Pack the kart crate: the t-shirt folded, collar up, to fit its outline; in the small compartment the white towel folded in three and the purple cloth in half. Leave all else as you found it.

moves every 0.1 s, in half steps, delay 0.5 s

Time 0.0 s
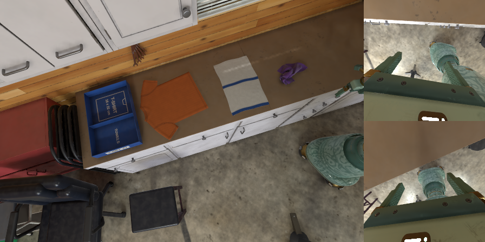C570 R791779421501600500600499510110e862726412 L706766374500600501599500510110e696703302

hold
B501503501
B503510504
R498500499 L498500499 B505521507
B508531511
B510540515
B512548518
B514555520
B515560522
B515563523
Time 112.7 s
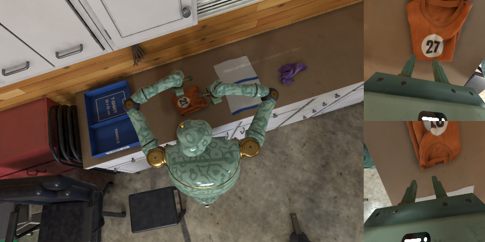C570 R515784383482597517464478591039e594749368 L465784395498600505526505404043e404734356

L489510483498462493500
L489510483498462493500
L491510484498462495500
L493510485498462495500
L493510489498462495500
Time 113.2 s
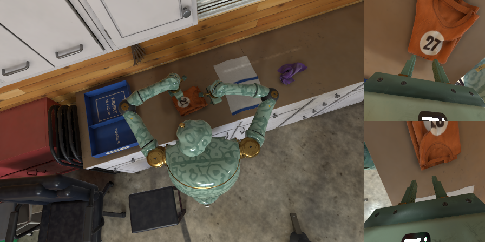C570 R515784383482597517464478591039e594749368 L462785391501600504557503418043e399732352

L495512490498464495500
L497512492498464495500
L498512493498464495500
L500512494498464495500
L500512494498466495500
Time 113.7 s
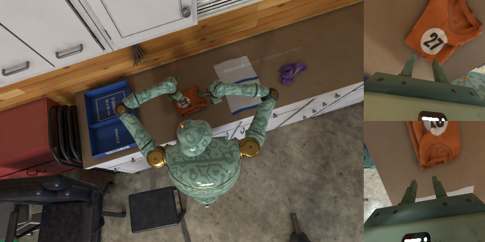C570 R515784383482597517464478591039e594749368 L459789387506600504584497445043e393732348

L500512494498466493500
L498514495498466495500
L498516495498468495500
L500516496498468495500
L500516496498468495500
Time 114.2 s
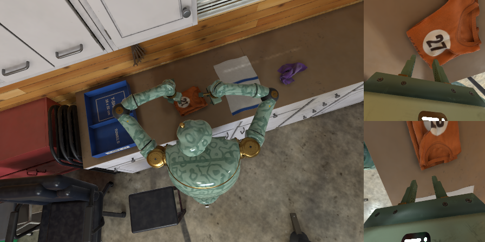C570 R515784383482597517464478591039e594749368 L459792385509600504597492476043e391731347

L500516496500470496500
L501516496500470496500
L500518496498470495500
L499518497498470495500
L501516498498472495500
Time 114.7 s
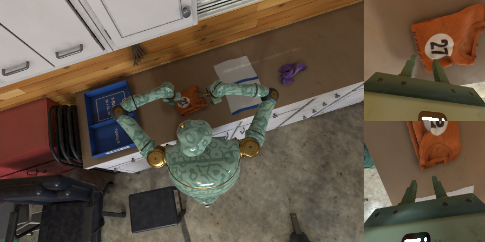C570 R515784383482597517464478591039e594749368 L458796384513599505599487506043e389732345

L501514498497476497500
L501510498499484497500
hold
hold
hold
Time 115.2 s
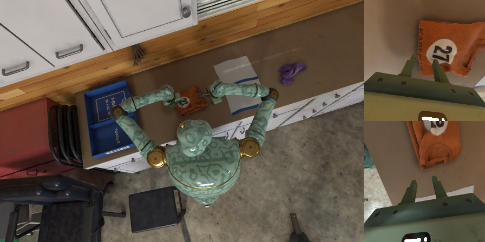C570 R515784383482597517464478591039e594749368 L458801383515599507593483532043e388733345

L498506499500500500503
L498514499
L498522499
L500526500
L500528500
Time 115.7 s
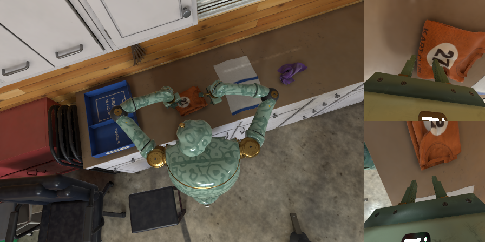C570 R515784383482597517464478591039e594749368 L458803383516598507589482541043e388734345

L498526499
L498522499
L500518500
L501512498
hold
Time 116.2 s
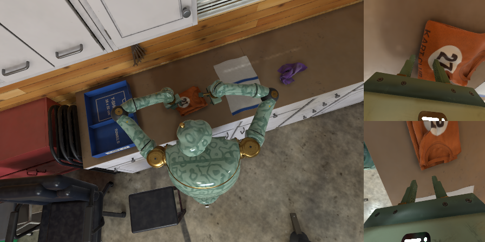C570 R515784383482597517464478591039e594749368 L458808384516598507589482541046e388736345

hold
L503504499
L504504500501500496497
hold
L506504500502500494493
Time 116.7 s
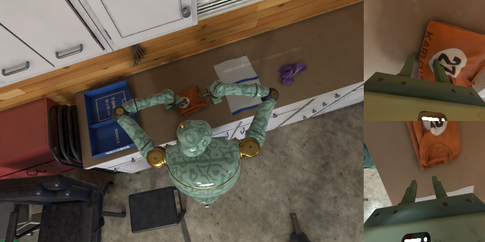C570 R515784382482597517464478591039e594749368 L458812384516598507589483541046e388739346

L506504502
L507504503502500494495
L507504503502500494500
L507502503502500494494
L509504504502500494500
L507502503502500494496
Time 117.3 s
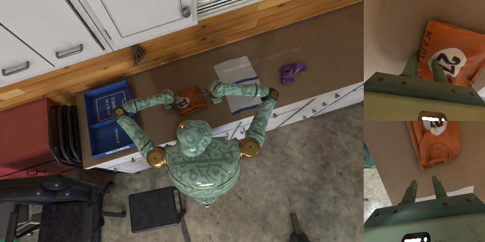C570 R515784382482597517464478591039e594749368 L458812384517598508589481541040e387739346

L506502502502500494500
L506502502504500495495
hold
L506502502501500496496
L506502502502500494500
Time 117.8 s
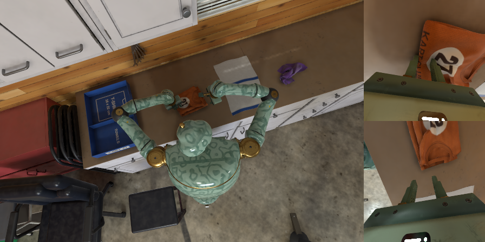C570 R515784382482597517464478591039e594749368 L460812384521597509588477541027e387740346

L505500504502500494495
L506502502
L506500502501500496500
hold
hold
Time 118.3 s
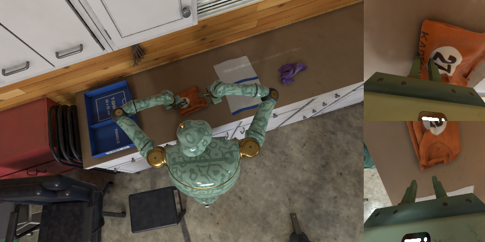C570 R515784382482597517464478591039e594749368 L460812385524596511587474541020e386741345

hold
L500502500500500500492
L500502500500500500492
L500500500500500500494
hold
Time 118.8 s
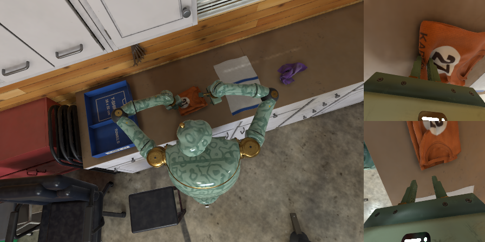C570 R515784382482597517464478591039e594749368 L461812385526596512587471540016e385742345

hold
hold
hold
hold
hold
hold
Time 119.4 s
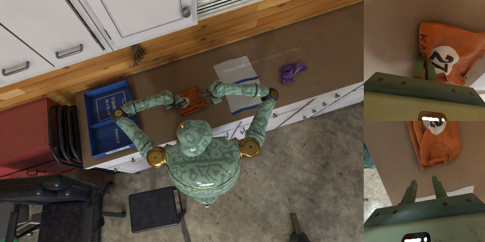C570 R515784382482597517464478591039e594749368 L461812385527596512587471540006e385742345

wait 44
L498496499501502498500
L496488499501504496500
L494484500501504496500
L493480502501504496490
L490480503501506496500
L489480502502506494500
L486480503502508494500
L484480503501508496500
L483480504501508496500
L483480506501510496500
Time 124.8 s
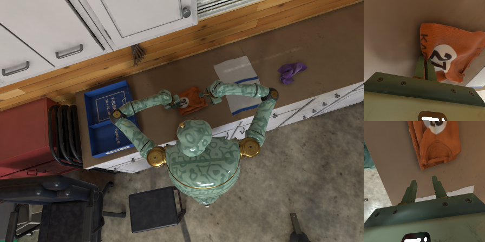C570 R515784383482597517464478591039e594749368 L460808386530595512587468537005e382742342

L481482506501512496500
L478482507501512498500
L473482509501514498500
L469482514501518498500
L463484518501522498500
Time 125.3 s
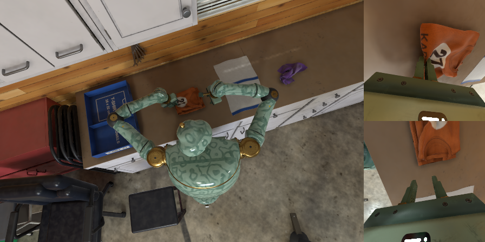C570 R515784383482597517464478591039e594749368 L456803387535593511588464530005e379743338

L460484521499522497500
L457486522499522497500
L455486523501520498500
L455486523501518498500
L455486523500514500500
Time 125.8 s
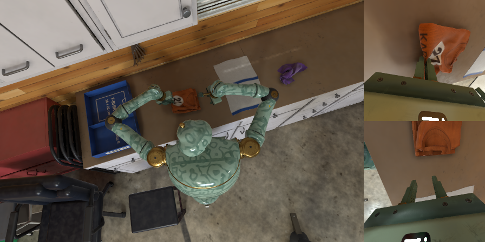C570 R515784382482597517464478591039e594749368 L450799389538592508590461519005e377744335

L454486525499510502500
L456486526501506503500
L455488528501504503500
L453490529501504503500
L451490528499504502500
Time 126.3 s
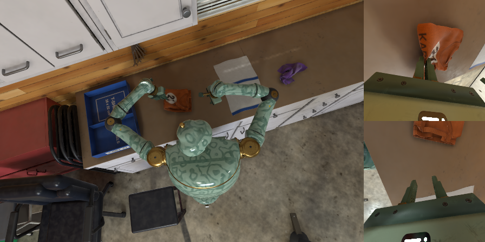C570 R515784383482597517464478591039e594749368 L437795396541591500591459501005e376745335

L451488527501504503500
L455488523500502504500
L455488522
L455488517500500504500
L455488513
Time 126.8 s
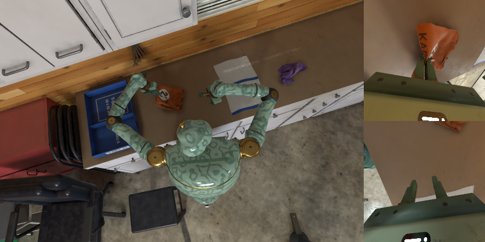C570 R515784383482597517464478591039e594749368 L425792403540592498592460496005e378745337

L456488509502498505500
L458488510502494505500
L459488508502490505500e499490497
L459488506501488503500e498490495
L462486505503486503500e495490492
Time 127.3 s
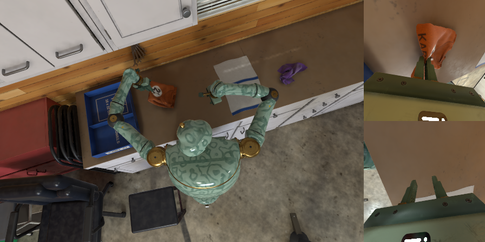C570 R515784383482597517464478591039e594749368 L413789409538593497593462495005e380744339

L462488505502484505500
L464488504502484505500
L465488502502484505500
L468488499502484505500
L471490498503484503500
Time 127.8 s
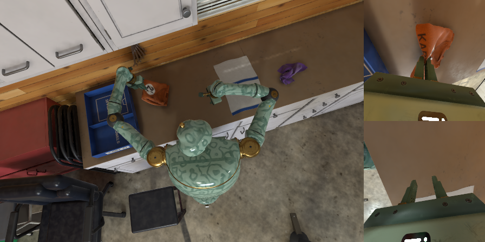C570 R515784383482597517464478591039e594749368 L402787411535594501594465501005e379742338

L482494497501490503500
L494496500
L500498500
hold
hold
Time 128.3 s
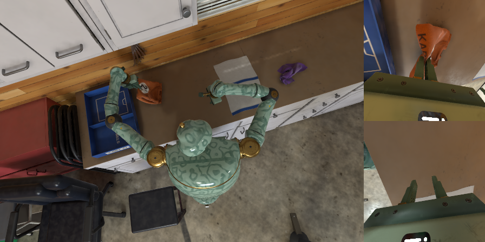C570 R515784383482597517464478591039e594749368 L393784412530595508594469515005e377741336

hold
hold
L498490499500498500500
L494482498500496500500
L493476497502496501500
L491476496501496503500
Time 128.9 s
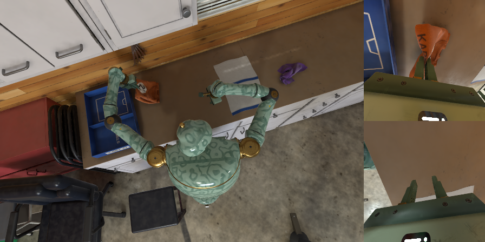C570 R515784383482597517464478591039e594749368 L392783412529595509594469517005e377741335

L487476495501496503500
L485478494501494503500
L481482493501494503500
L479482494501496503500
L477486493503496503500
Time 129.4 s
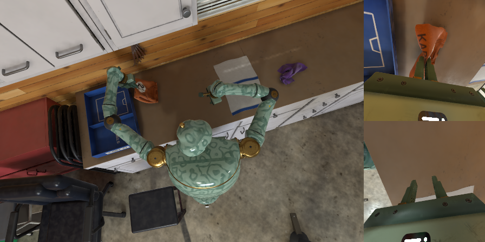C570 R515784383482597517464478591039e594749368 L390780412529595510593470520005e377739335

L475490493502496505500
L469494491502496505500
L464494488502496505500
L456496486504494506500
L451496483504494506500
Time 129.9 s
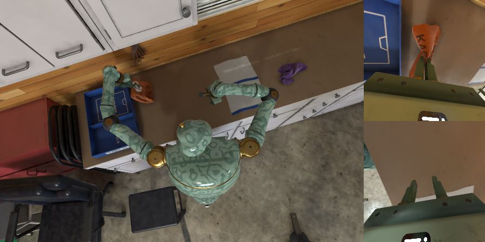C570 R515784383482597517464478591039e594749368 L385775410526596513593472523005e376738333

L445496481506496507500
L443496481506496507500
L442498478503496508500
L444500479503498508500
L445502481503498508500
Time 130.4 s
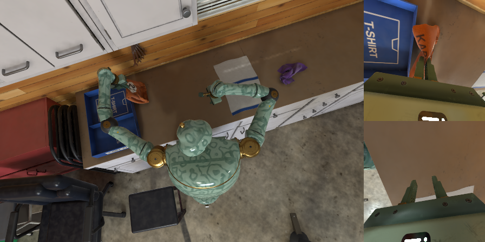C570 R515784383482597517464478591039e594749368 L375774407521596516593475526005e373738329

L447504482503498508500
L447508482503498510500e493502480
L447512482503500510500
L447514482503500510500
L447516482503498510500
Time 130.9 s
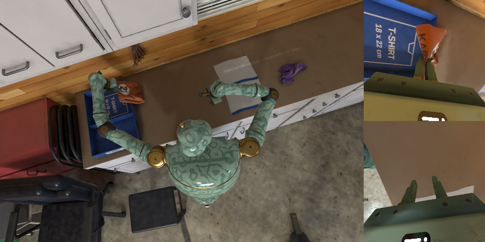C570 R515784383482597517464478591039e594749368 L360774403515597521594480528005e370740324

L451518483503498510500
L453518482501500509500
L457516484501500509500
L458516486501500509500
L462516488501500509500
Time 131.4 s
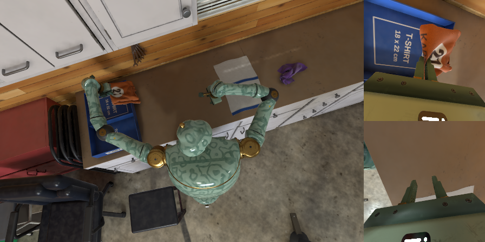C570 R515784382482597517464478591039e594749368 L348777399508597523595485528005e368741321

L463518486502500507500
L466518487502500507500
L468518488500498506500
L469518491500498506500
L471518491500500506500
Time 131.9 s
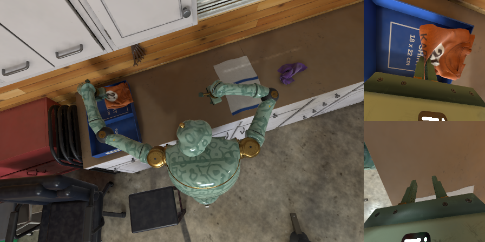C570 R515784383482597517464478591039e594749368 L336782395501597524596492528005e367744318

L474518490500500506500
L478514491500500506500
L487508495
L495502496
hold
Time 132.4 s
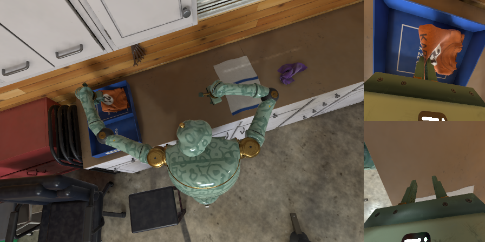C570 R515784383482597517464478591039e594749368 L327788392495597525596497528005e366747317

hold
hold
hold
L502498501
L501498503
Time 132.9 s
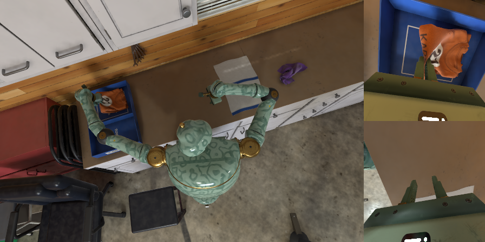C570 R515784383482597517464478591039e594749368 L324790391493597524596500528005e366748317

hold
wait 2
L507490498501500498500
L513482499500500496500
L520476499497500492500
L524474498497500492500
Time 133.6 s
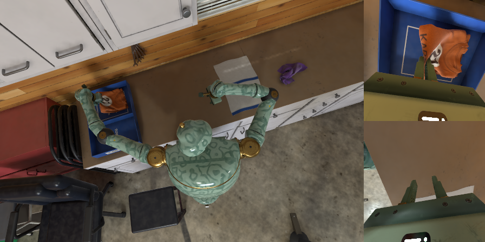C570 R515784383482597517464478591039e594749368 L324790391493597524596500528005e366748317

L526472499497500492500
L529472498495500490500
L530472499495500490500
L531472497495500492500
L533472498495500492500
Re500498500 L534474496493502491500e508480507
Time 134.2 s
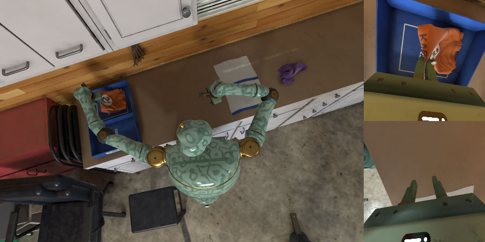C570 R515784383482597517464478591039e594749368 L328785391498597523596495528005e366746318

L534476496493502491500
L532478495493500491500
L530480494494500493500
L530482494494502493500
L528486494496502494500
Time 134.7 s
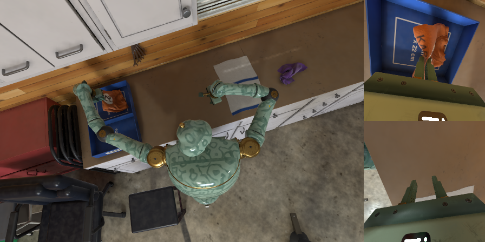C570 R515784382482597517464478591039e594749368 L336778391506598519595489528005e368742320

L524488494495500496500
L512492496497500497500
hold
L503498499
hold
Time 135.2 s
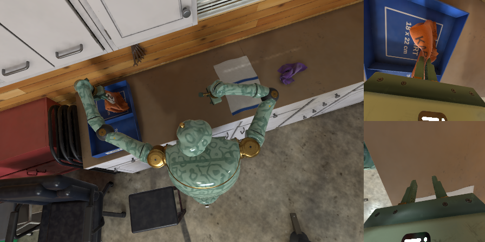C570 R515784383482597517464478591039e594749368 L344773390513598513595484528005e369739320

hold
hold
hold
hold
hold
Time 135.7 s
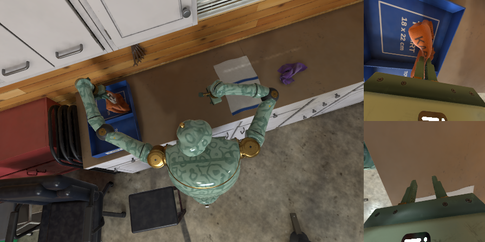C570 R515784383482597517464478591039e594749368 L346772389514598512595483528005e369739321

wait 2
L491502501
L480504503503500503500
L473508505505498504500
L472508506505498504500
L470510506504500506500
L467514507505500508500
L464518505506498507500
L463520503506498507500
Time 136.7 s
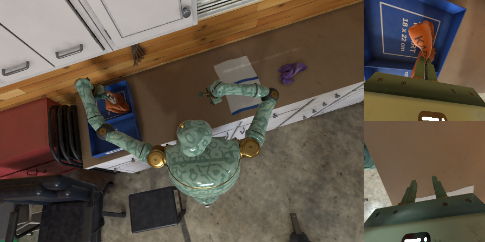C570 R515784383482597517464478591039e594749368 L344773390514598512595483528005e369739322

L461524502507500509500
L459528501508500512500
L455534500508498512500
L455538500508498512500
L461538500508500512500
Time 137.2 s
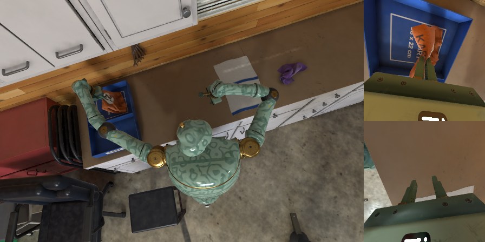C570 R515784382482597517464478591039e594749368 L335777392509598517595486528005e370741325

L468536501507500511500
L473532498503500508500
L478528496502500505500
L482526495502500505500
L485524494
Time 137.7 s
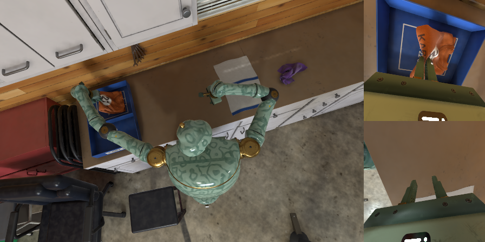C570 R515784383482597517464478591039e594749368 L324786392500597523596493528005e369746323

L488522493500500504500
L490520492
L493518491
L496512494
L500508496
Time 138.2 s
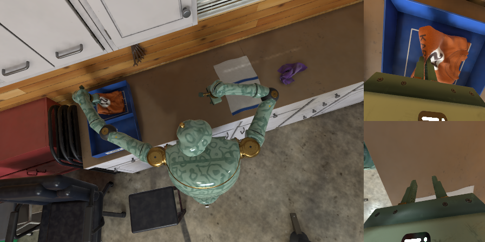C570 R515784383482597517464478591039e594749368 L318794392494596526596498528005e368749322

hold
hold
hold
L499504497
L498510493501500498500
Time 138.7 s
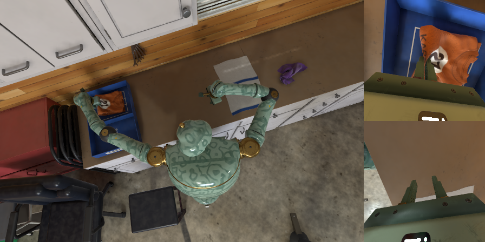C570 R515784382482597517464478591039e594749368 L316799390493596526596500528005e367751321

L499514491499500497500
L499516491500500496500
L499518491500500496500
L499518491500500496500
L498518493500500496500
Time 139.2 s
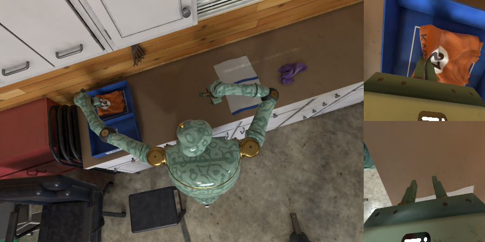C570 R515784383482597517464478591039e594749368 L316801389493596526596499528005e367752320

L498518493498500495500
L500516496
L501514498499500497500
hold
L501502498
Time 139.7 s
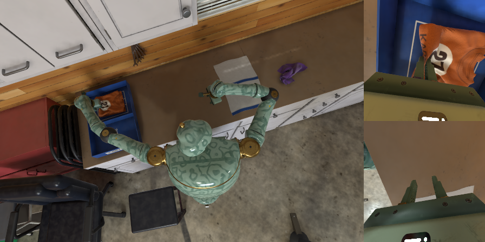C570 R515784382482597517464478591039e594749368 L315805387497597526596495528005e367754321

hold
hold
L498498499500500500510
L496498499500500500511
L496498499
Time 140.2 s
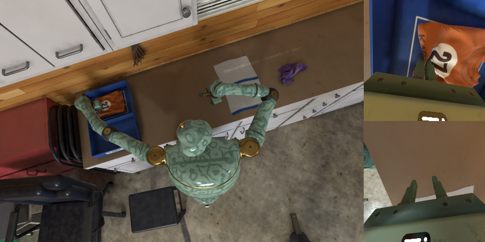C570 R515784383482597517464478591039e594749368 L315808387500597525596493528005e368755323

L497500497500500500509
L495500496
L494498498500500500507
L494496498
L494496498499500502508
